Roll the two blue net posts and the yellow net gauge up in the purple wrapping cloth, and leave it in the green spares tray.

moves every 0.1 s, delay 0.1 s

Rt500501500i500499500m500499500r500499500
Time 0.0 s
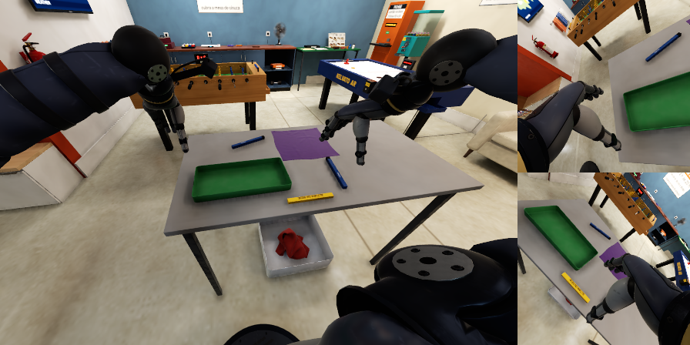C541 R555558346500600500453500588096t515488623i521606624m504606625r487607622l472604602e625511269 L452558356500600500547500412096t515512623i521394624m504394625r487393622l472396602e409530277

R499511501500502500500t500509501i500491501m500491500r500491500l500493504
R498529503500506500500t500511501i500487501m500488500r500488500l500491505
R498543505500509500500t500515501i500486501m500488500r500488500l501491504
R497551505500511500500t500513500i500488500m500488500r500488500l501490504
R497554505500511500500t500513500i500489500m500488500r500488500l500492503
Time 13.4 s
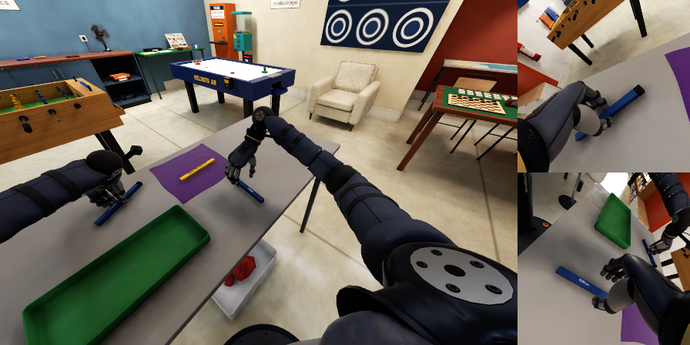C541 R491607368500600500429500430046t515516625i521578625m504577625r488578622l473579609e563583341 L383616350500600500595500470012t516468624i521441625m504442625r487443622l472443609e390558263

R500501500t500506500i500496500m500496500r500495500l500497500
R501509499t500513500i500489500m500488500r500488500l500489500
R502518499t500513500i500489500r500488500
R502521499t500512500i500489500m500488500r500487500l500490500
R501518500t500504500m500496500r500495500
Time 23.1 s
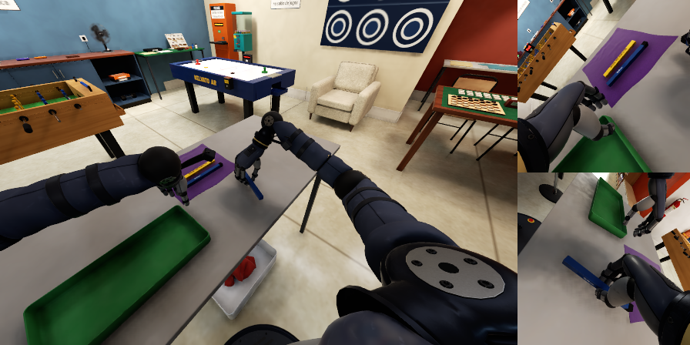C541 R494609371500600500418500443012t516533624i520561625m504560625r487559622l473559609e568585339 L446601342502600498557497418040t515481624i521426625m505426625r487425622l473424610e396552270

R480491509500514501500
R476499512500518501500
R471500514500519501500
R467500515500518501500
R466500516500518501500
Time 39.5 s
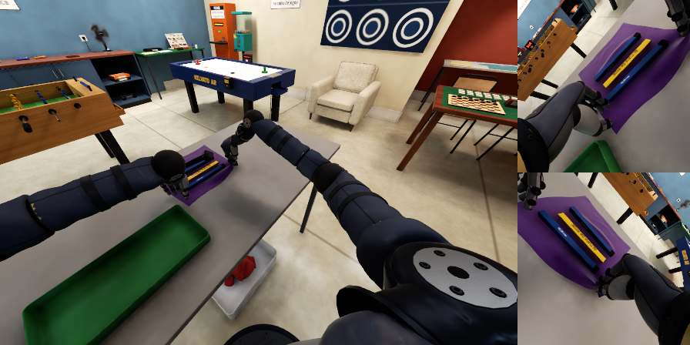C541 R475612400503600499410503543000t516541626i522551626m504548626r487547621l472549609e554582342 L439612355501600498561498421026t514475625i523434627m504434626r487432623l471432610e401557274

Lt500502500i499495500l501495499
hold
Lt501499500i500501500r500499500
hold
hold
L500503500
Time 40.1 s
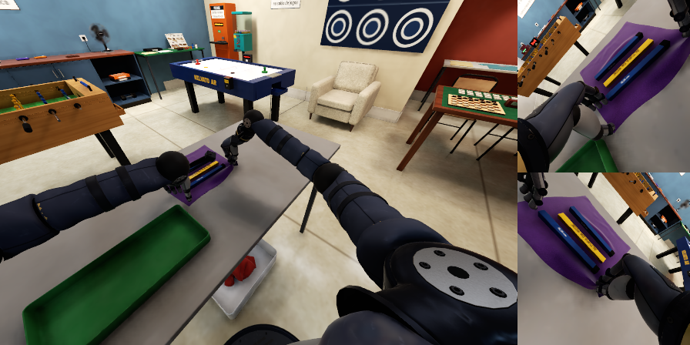C541 R475612400503600499410503543000t516541626i522551626m504548626r487547621l472549609e554582342 L440612354500600499564500423040t515481624i521426626m504426625r487425622l472423609e402557275

L500507500
L500510500
L500510500
L500509500
L500508500
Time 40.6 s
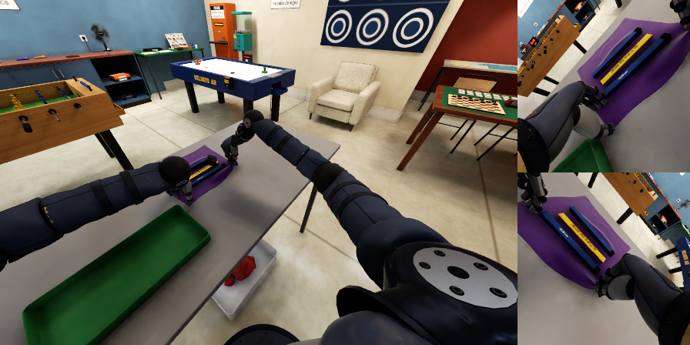C541 R475612400503600499410503543000t516541626i522551626m504548626r487547621l472549609e554582342 L440616354500600499564500423040t515481624i521426625m504426625r487425622l472423609e402559275

Li500499500
hold
hold
Lt500495500i500504500m500504500r500505500l500506500
L500506499
L500505499i500504500m500504500r500505500l500506500
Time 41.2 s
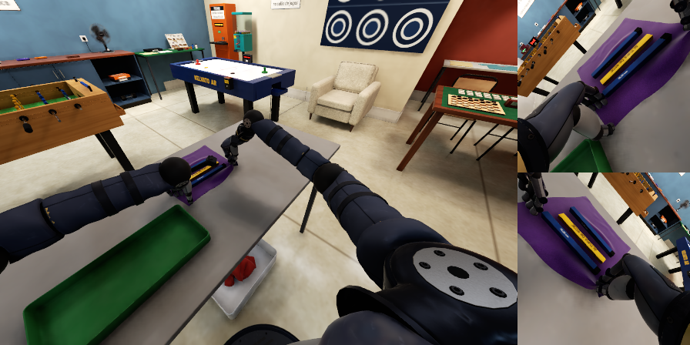C541 R475612400503600499410503543000t516541626i522551626m504548626r487547621l472549609e554582342 L440617355500600500564500423039t515481624i521426625m504427625r487426622l472424609e402560275

Lt500495500i500505500m500504500r500505500l500505500
L499505500t501495500m500504500r500505500l500505500
Li500505500m500504500r500505500l500505500
Lt501495500i500505500m500504500r500505500l500505500
L500504499t500495500i500505500m500504500r500505500l501505500
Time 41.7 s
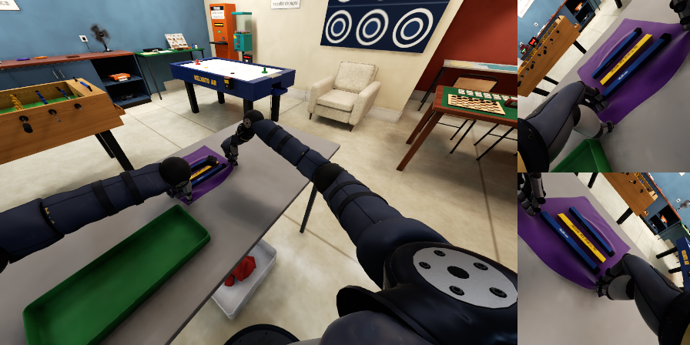C541 R475612400503600499410503543000t516541626i522551626m504548626r487547621l472549609e554582342 L440616355500600500564500423029t515476625i521432625m504433625r487434622l472433609e402560275

Lt500494500i500505500m500504500r500505500l501505500
Lt500494500i500506500m500504501r500505500l500504500
Lt500494500i500506500m500504501r500505500l500504500
Lt500494500i500506500m500505500r500505500l500504500
Lt500494500i500507500m500506500r500505500l500504500
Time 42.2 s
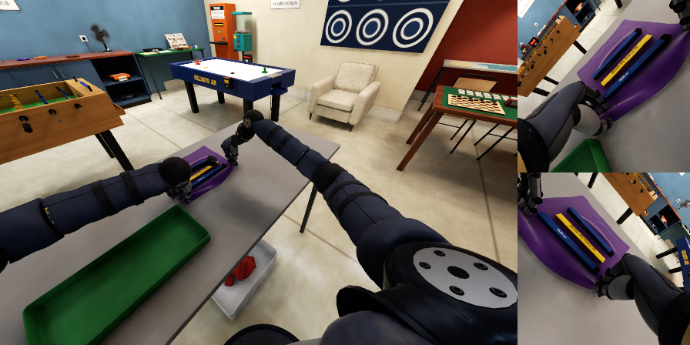C541 R475612400503600499410503543000t516541626i522551626m504548626r487547621l472549609e554582342 L440616355500600500564500423015t515469625i521438626m504439626r487442622l472441609e402560275

L499505499t500494500i500507500m500506500r500505500l500504500
Lt500494500i500508500m500506500r500506500l500504500
L500505499t500494500i500508499m500506500r500506500l500504500
Lt500494500i499508498m500506500l500505500
Lt500493500i499507498m500505500l500504500
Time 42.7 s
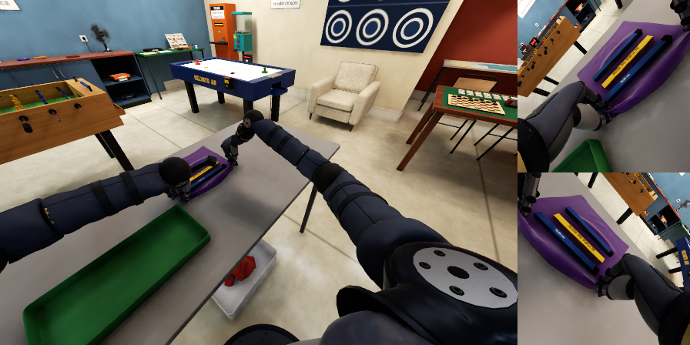C541 R475612400503600499410503543000t516541626i522551626m504548626r487547621l472549609e554582342 L440616355500600500564500423000t515461625i522447626m504448626r487450622l472447609e402560275

Lt501494498m500502499
Lt502486495i499510497m500504498
L500505498t502478492i499514495m501508496
Lt503476492
hold
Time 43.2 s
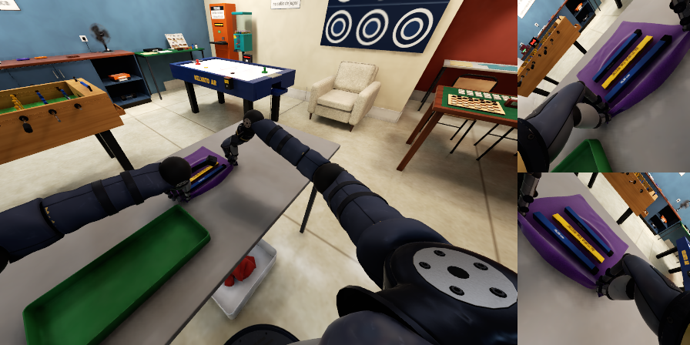C541 R475612400503600499410503543000t516541626i522551626m504548626r487547621l472549609e554582342 L440616355500600500564500423000t514460625i522449626m504450626r487453622l472451609e402560275

hold
hold
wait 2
L500493499
L500483499
L500484500
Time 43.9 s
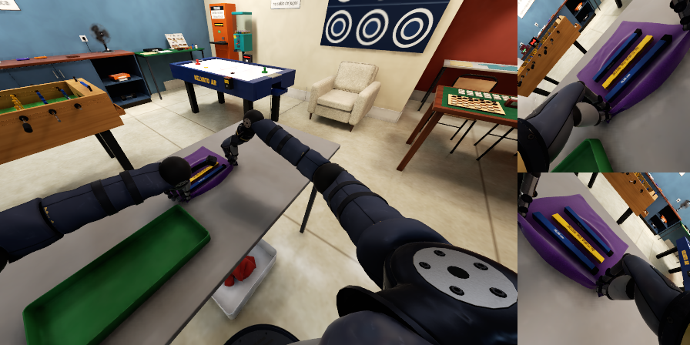C541 R475612400503600499410503543000t516541626i522551626m504548626r487547621l472549609e554582342 L440615354500600499564500423000t516459626i525449626m505450626r487453622l472451609e402559275

hold
hold
hold
hold
hold
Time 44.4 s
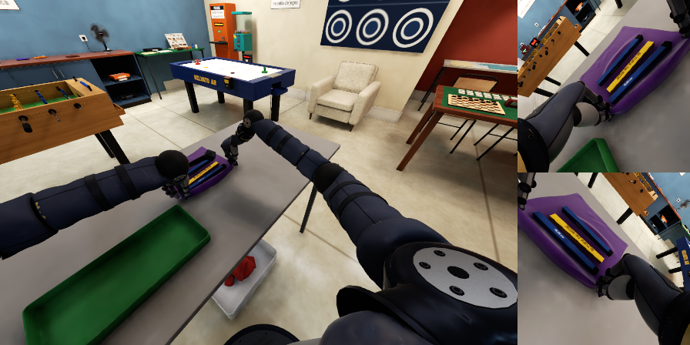C541 R475612400503600499410503543000t516541626i522551626m504548626r487547621l472549609e554582342 L440612354500600499564500423000t516459626i525449626m505450626r487453622l472451609e402557275

hold
hold
hold
hold
R512500499 L509501501
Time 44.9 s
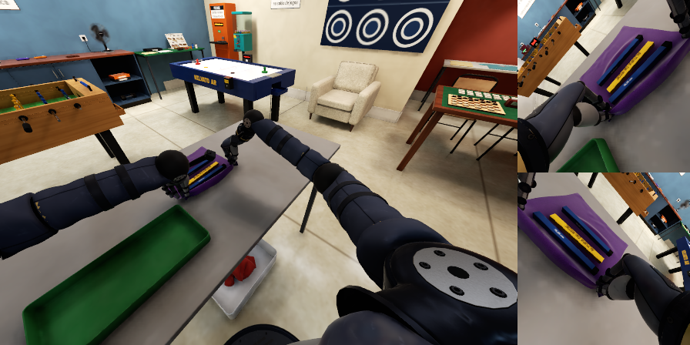C541 R475612400503600499410503543000t516541626i522551626m504548626r487547621l472549609e554582342 L440612354500600499564500423000t516459626i525449626m505450626r487453622l472451609e402557275

R523501497 L519503500
R531501491 L526503495
R533501483 L528502489
R533501477 L527501482
R533501473 L527501478
